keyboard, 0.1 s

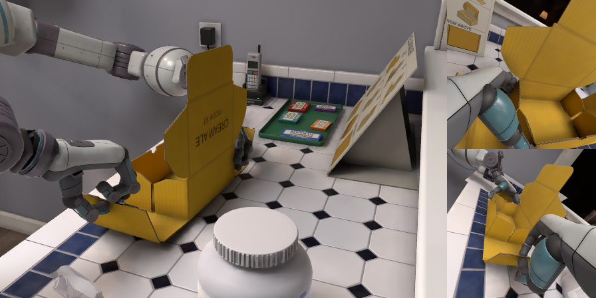R -182 391 636, 19 97 16, 74 -25 63, 0, tips 24 44 133, 28 66 135, 9 54 89. L -42 422 927, -36 56 -75, -92 -8 39, 119, tips 22 23 146, 30 -137 149, 7 -136 150. Base. Camera 474, 0 41 91, 100 0 0

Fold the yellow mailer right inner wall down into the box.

R> d4 r9 w8 k1 j2 thumb 0 1 -1 middle 0 0 -2
